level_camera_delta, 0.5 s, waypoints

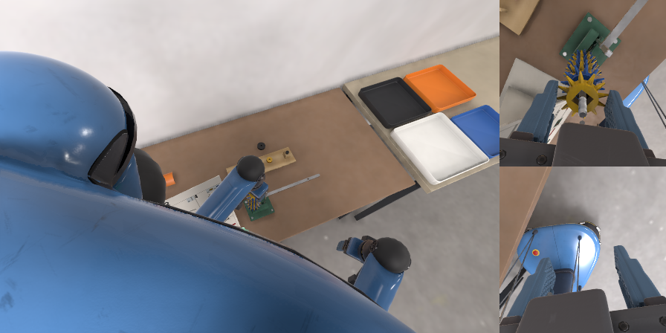R 329 750 71, 6 99 11, 88 0 -47, 70. L 14 752 275, 5 100 6, 75 0 -66, 56. Base. Camera 1747, 0 89 45, 100 0 0

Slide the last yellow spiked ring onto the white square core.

R500500500 L499508499500500500494
